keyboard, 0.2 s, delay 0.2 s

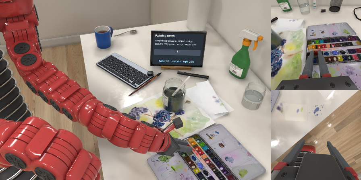R -118 692 264, 0 100 0, -52 0 -85, 80. L 156 750 531, 65 68 34, 46 0 -89, 14. Camera 1528, -2 68 74, 100 2 0

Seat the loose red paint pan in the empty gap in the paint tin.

L> k1 j2 x14
